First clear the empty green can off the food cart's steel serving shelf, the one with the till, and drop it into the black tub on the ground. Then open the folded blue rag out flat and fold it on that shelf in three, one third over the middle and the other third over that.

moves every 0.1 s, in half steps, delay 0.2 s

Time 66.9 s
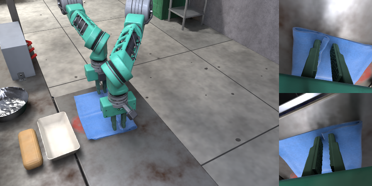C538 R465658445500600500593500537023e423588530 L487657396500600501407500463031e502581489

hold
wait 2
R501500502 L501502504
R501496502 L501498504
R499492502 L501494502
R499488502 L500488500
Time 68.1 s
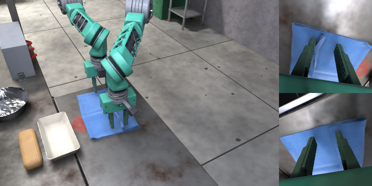C538 R464651446500600500593500537040e422588531 L487651396500600501407500463040e501579489

R421468491 L437468453
R418478490 L434476450
R435484491 L447482459
R457488495 L465486472
R477492498 L482494486
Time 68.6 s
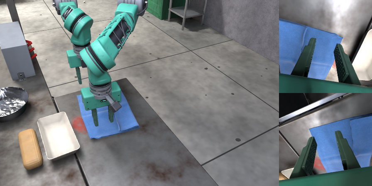C538 R447641443500600499593500537040e415590532 L472640385500600501407501463040e493563475

hold
hold
L500500500
hold
hold
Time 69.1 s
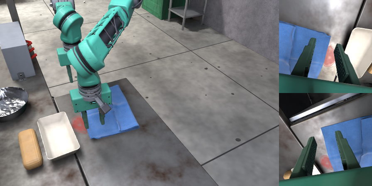C538 R443640443500600500593500537040e414590532 L469639383500600501407500463040e492560473

hold
L498498499
hold
hold
hold
R499508496 L499510504
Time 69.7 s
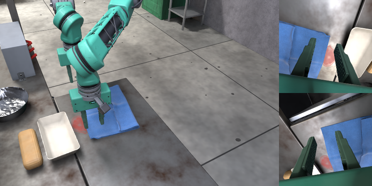C538 R443640443500600500593500537040e414590532 L468638382500600501407500463040e492559473

R499518490 L494518508498502499500
R501534481500502500500 L488534516
R502544477 L483544519498502499500
R500550477500502500500 L485548519498502499500
R499548482 L487546514496502499500
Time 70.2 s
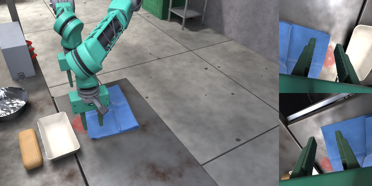C538 R443646439500600500593500537040e414589529 L466645385501600499407501464040e491565476

R498544486 L492542508
R499538490 L497538505
R501528496 L498528501
R502522499 L498522501
L498512501
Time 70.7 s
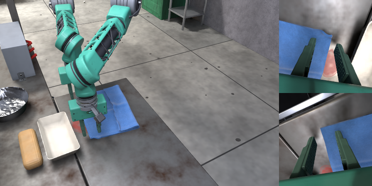C538 R443657436500600500593500536040e415588526 L464656388501600498406501465040e490568477

R500504500500502500500
hold
R498502501500500500500
hold
hold
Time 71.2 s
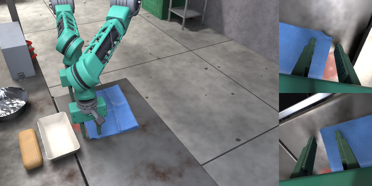C538 R443658436500600500593500535040e415588526 L464657388501600497406500465040e490568477

R501506502500500500460 L500504500500500500460
R501508502 L502506499
R500510500 L501506498
L502510499
R497512503 L500510500
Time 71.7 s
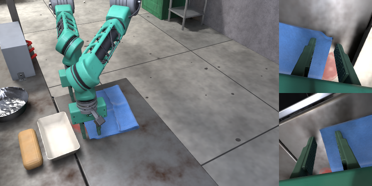C538 R443659436501600500593499536036e415587526 L464657387502600497406501465035e489567476

R497512505 L499510502
hold
L498504501
hold
hold
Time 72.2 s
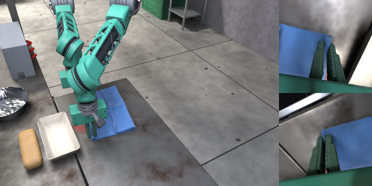C538 R443660436501600500593499536003e415588526 L464659387502600497406501465006e489566475

hold
hold
hold
R504494505 L505494503
R513482509498500501500 L510482506502500501500
R529466513498500499500e503508510 L522466512505500503500e517514518
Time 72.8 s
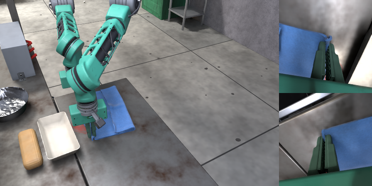C538 R443660436501600500593500535002e415588526 L464659387501600497406500465005e490567476

R544454515495500497500 L535452515507500502500
R555452518495500497500 L549452519507500502500
R561464524496500499500 L558460523507500502500
R567472525496500499500 L563474526507500502500
R572486526495500497500 L567486525509500502500
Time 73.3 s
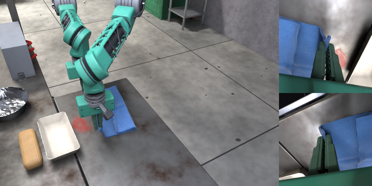C538 R453650440502600496593500535002e418590531 L473649391499600502406500465005e496572482

R570502526495500497500 L567504525509500502500
R568516527495500497500 L565516525507500502500
R563530524495500497500 L557532526507500502500
R555540520495500497500 L548538522507500502500
R539536512495500497500 L531534514506500500500
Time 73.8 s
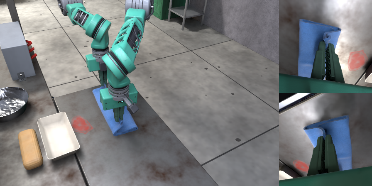C538 R471650447503600492593500535002e424591535 L490649398497600508406500465005e504577487

R521526509 L516522506
R507514504498500499500 L506512500502500499500
hold
hold
hold
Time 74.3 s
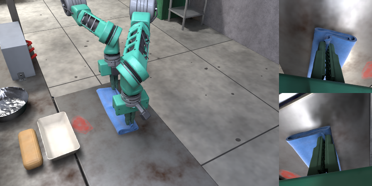C538 R479657449505599488594500535002e425592537 L496655400496599512406501465005e506577486

hold
R500500500500500500531 L500500500500500500529
R502500499 L502500501
R507496502 L507498504
R509494504 L514494506
R512490505 L516490506
R509488504 L516488506
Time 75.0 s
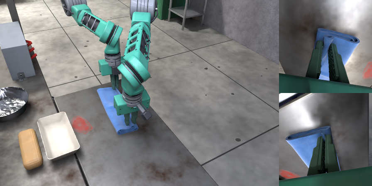C538 R480656450505599488593500535008e426592537 L498654401496599512406501465022e507578487

R507482502 L512484505
R502474501 L507478504
R497452503 L506460498
R487430504e498500501 L507442494e503476497
R462422506e496502501 L507428479e503460482
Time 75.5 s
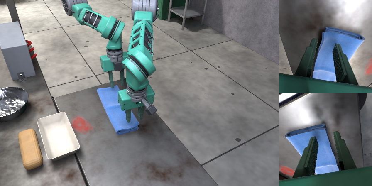C538 R481649451505599488593500535034e426592537 L501649402496599512406501465034e508578489

R438424507 L507422467
R426426508 L507416457
R427428508 L508418456
R432432509 L507424459
R438442509 L504436463
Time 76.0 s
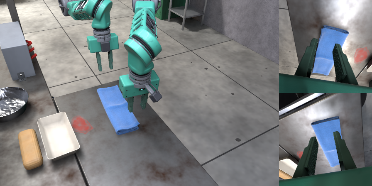C538 R466629453505599488593499536034e420594540 L502628393496599512406500465034e508565481

R455460509 L500458477
R473474506 L501474487
R488488503 L501490496
L501496498
hold
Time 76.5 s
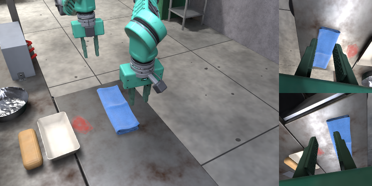C538 R456619454505599488593499536034e417593541 L503617387496599512406501465034e508556475

hold
hold
hold
hold
hold
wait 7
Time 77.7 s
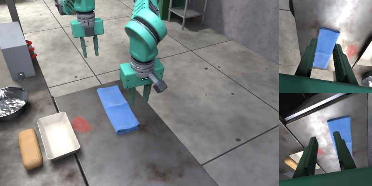C538 R456619454505599488594500535034e417593540 L503617387496599512406501465034e508556475

hold
hold
hold
hold
hold
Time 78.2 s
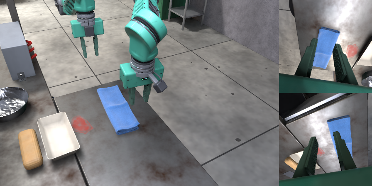C538 R456619454505599488594500535034e417593540 L503617387496599512406501465034e508556475

done
